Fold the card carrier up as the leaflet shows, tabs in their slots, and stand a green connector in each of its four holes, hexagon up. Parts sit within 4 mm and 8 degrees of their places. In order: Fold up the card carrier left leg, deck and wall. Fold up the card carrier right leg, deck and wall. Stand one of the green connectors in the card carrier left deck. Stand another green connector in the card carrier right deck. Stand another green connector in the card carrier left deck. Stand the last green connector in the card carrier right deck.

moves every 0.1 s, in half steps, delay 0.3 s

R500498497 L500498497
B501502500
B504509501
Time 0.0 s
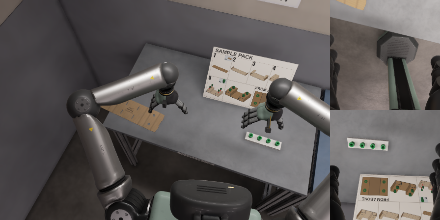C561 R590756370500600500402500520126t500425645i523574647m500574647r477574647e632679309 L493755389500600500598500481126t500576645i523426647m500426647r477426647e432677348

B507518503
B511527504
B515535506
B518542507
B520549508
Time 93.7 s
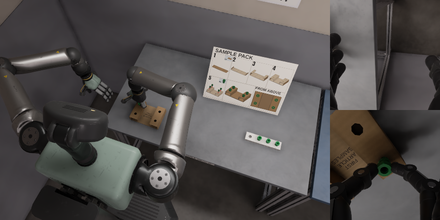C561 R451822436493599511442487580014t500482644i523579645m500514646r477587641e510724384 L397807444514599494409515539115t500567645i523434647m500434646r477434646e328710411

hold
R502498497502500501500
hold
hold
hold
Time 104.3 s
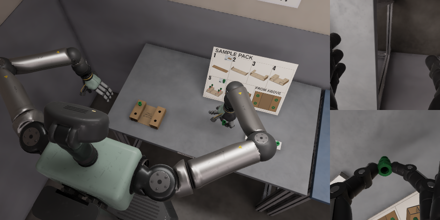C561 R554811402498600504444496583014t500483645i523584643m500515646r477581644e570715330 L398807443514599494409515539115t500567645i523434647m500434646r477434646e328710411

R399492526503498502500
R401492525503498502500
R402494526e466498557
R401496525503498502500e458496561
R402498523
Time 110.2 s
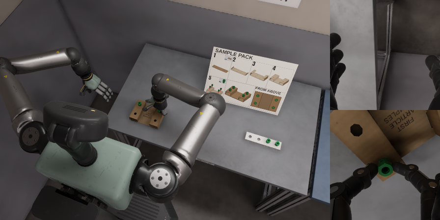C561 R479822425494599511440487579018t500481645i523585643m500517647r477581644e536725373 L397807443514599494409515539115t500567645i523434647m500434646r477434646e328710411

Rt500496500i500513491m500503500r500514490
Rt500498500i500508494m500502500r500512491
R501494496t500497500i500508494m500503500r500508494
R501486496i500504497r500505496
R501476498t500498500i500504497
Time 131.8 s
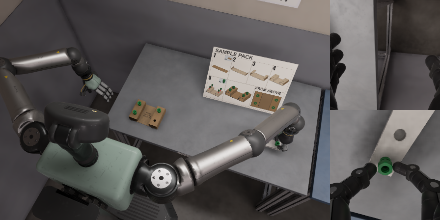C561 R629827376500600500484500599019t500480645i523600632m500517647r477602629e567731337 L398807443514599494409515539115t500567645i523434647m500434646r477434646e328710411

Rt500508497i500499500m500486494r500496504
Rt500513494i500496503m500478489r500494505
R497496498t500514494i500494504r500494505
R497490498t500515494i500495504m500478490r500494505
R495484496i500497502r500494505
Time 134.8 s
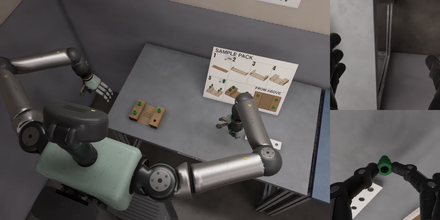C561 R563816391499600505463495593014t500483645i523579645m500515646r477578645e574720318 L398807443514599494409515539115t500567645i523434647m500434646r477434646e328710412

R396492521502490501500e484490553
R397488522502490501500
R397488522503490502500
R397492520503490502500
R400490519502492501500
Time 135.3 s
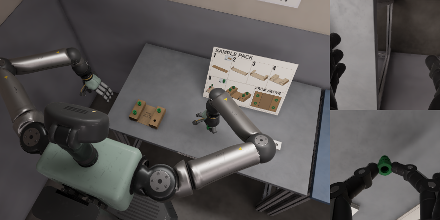C561 R538814397499600506456494590014t500483645i523579645m500515646r477578645e570718331 L398807444514599494409515539115t500567645i523434647m500434646r477434646e328710411

R399488521502492501500e462496569
R397490520502490501500e455496572
R399492521503490502500e449496570
R399494521503490502500
R400496519503490502500
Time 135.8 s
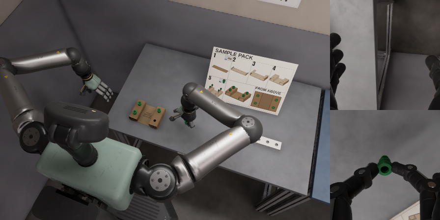C561 R510811403497600508449492585014t500483645i523579645m500515646r477578645e561718349 L398807443514599494409515539115t500567645i523434647m500434646r477434646e328710411

R401498518502490501500
R412504516502492501500
R423508515502494501500
R444516510502494501500e456508534
R464524505502494501500
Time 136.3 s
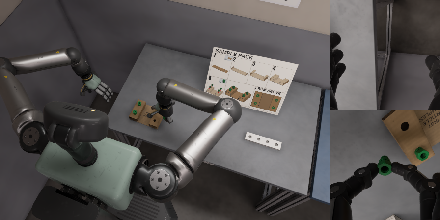C561 R483811409495599509441490580014t500483645i523579645m500515646r477578645e545720366 L397807444514599494409515539115t500567645i523434647m500434646r477434646e328710411

R483518499
hold
R501498498
hold
hold
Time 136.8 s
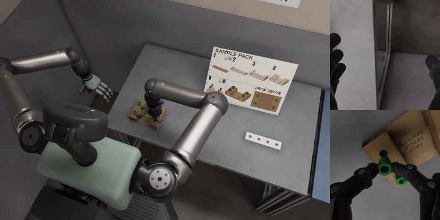C561 R473816411495599510439489578014t500483645i523579645m500515646r477578645e538722372 L397807443514599494409515539115t500567645i523434647m500434646r477434646e328710411

hold
R504498498
hold
R505498496
hold
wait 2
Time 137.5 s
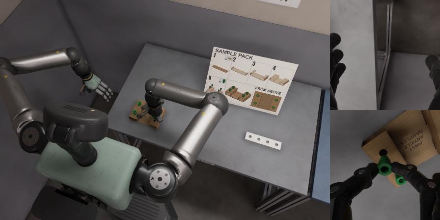C561 R474816412494599510439489578014t500483645i523579645m500515646r477578645e539722371 L397807443514599494409515539115t500567645i523434647m500434646r477434646e328710411

R500500497
R500502497502502501500
R498504496
R498506496500502503500
R496506495
R498508496
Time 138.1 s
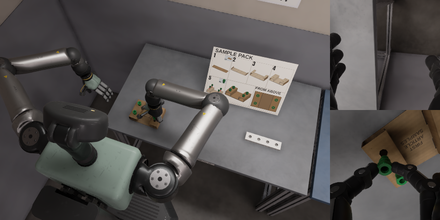C561 R473816411494599510439488579014t500483645i523579645m500515646r477578645e539722371 L397807443514599494409515539115t500567645i523434647m500434646r477434646e328710411

R500508497
R502508497
R502508497
R502508497
R500508497
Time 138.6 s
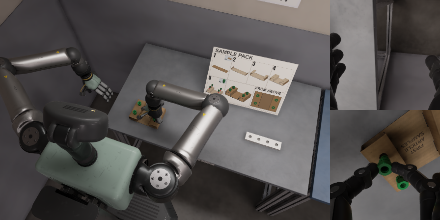C561 R473819411493599510440488579014t500483645i523579645m500515646r477578645e539724371 L397807444514599494409515539115t500567645i523434647m500434646r477434646e328710411

R498506499
R500504500
R499504502
R497504500
R498506499
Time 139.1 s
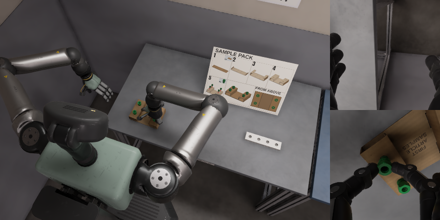C561 R473821412493599510440488579014t500483645i523579645m500515646r477578645e539726371 L397807443514599494409515539115t500567645i523434647m500434646r477434646e328710411

R501508498
R501508498498500499500
R501498498500500500500
R501498496
hold
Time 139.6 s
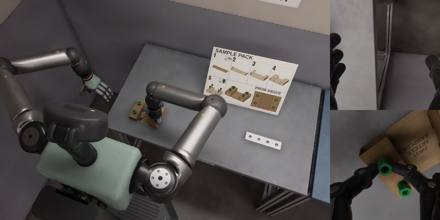C561 R472823412493599510440488579014t500483644i523579645m500515646r477578645e537727372 L397807443514599494409515539115t500567645i523434647m500434646r477434646e328710411

hold
hold
hold
Rt500513495i500499500m500480492
Rt500506498m500491497
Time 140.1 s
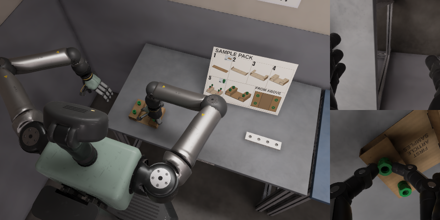C561 R472822412493599510440488579014t500483644i523579645m500515646r477578645e538727372 L397807443514599494409515539115t500567645i523434647m500434646r477434646e328710411

Rt500499500i500501500m500499500
Ri500501500m500500499
Rt500499500m500500499
Rt500499500m500500499
Rt500498500m500501500
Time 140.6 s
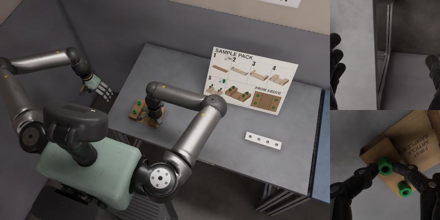C561 R472822412493599510440488579017t500482644i523580645m500517647r477578645e538727372 L397807443514599494409515539115t500567645i523434647m500434646r477434646e328710411

Rt500493500i500504498m500505500r500505498
Rt500493500i500512493m500506500r500514492
Rt500495500i500517489m500505500r500514492
Rt500499500i500516489m500501500r500513491
R501494498t500497500i500511492m500503500r500513491
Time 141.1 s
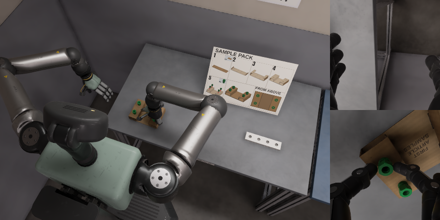C561 R472822412493599510440488579025t500478645i523583643m500521646r477582643e538727372 L397807443514599494409515539115t500567645i523434647m500434646r477434646e328710411

R502490497t500497500i500508494m500503500r500511492
R502480497r500508494
R501472498i500502498
R498450499i500502498
R494426501498496499500e491434506
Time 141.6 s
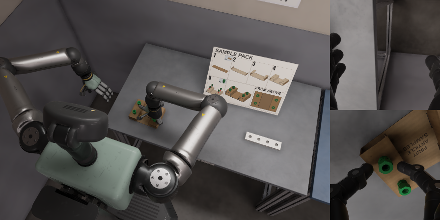C561 R472820412493599510440488579034t500474645i523601631m500525646r477601630e538726372 L397807444514599494409515539115t500567645i523434647m500434646r477434646e328710411

R485418506495488496500i500503497e469402514
R474424511490480493500e446404522
R465432513489476492500e429418524
R463438515490474490500e424428520
R476458509493480492500e445454513
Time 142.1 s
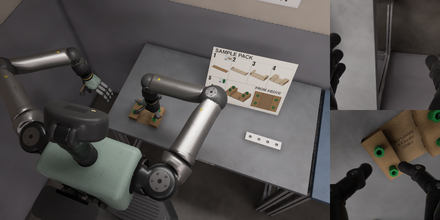C561 R469803413495600506433492574035t500473645i523600631m500526646r477602630e532707374 L397807443514599494409515539115t500567645i523434647m500434646r477434646e328710411

R493482502
hold
R504500495499500502500
R501500496
hold
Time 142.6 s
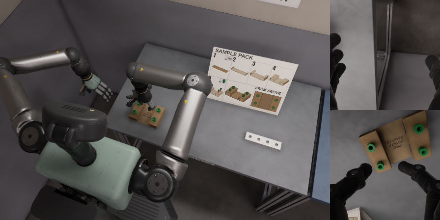C561 R464794416500600501424500565035t500473645i523600631m500526646r477602630e522697377 L397807443514599494409515539115t500567645i523434647m500434646r477434646e328710412

hold
hold
hold
hold
hold
